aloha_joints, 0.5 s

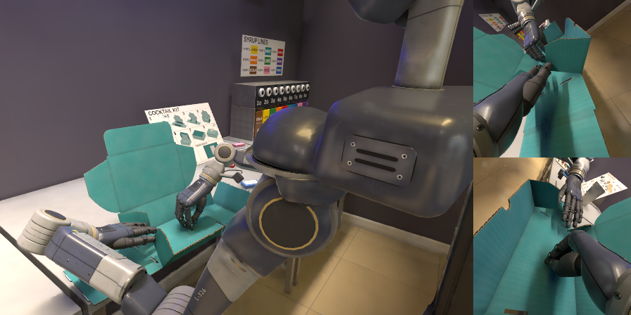R joints 13 58 -60 63 81 -70 -52, 532 49 896, 0 11 -99, 5 99 11, 0, tips 13 50 121, 21 47 124, 4 49 124, -13 51 122, -28 53 109. L joints 30 37 -3 70 -123 107 97, 508 253 883, 9 -26 -96, -27 92 -27, 28, tips 55 -104 74, 27 -144 96, 4 -151 106, -18 -145 97, -40 -123 85. Torso joints 580. Base. Camera -110 499 1368, 68 -66 -31, -69 -72 4
[0.515, 0.638, -0.057, 1.219, -2.139, 1.873, 1.693, 0.29, 0.055, -0.104, 0.074, 0.027, -0.144, 0.096, 0.004, -0.151, 0.106, -0.018, -0.145, 0.097, -0.040, -0.123, 0.085, 0.226, 1.015, -1.052, 1.107, 1.419, -1.220, -0.914, 0.00, 0.013, 0.050, 0.121, 0.021, 0.047, 0.124, 0.004, 0.049, 0.124, -0.013, 0.051, 0.122, -0.028, 0.053, 0.109, 0.580, 0.000, 0.000, 0.000]

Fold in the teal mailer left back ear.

[0.513, 0.642, -0.058, 1.213, -2.141, 1.871, 1.694, 0.30, 0.056, -0.104, 0.074, 0.027, -0.144, 0.096, 0.004, -0.154, 0.101, -0.017, -0.146, 0.097, -0.040, -0.123, 0.085, 0.222, 1.002, -1.061, 1.085, 1.410, -1.213, -0.932, 0.00, 0.019, 0.075, 0.106, 0.019, 0.032, 0.116, 0.005, 0.041, 0.120, -0.013, 0.052, 0.122, -0.027, 0.053, 0.109, 0.580, 0.000, 0.000, 0.000]
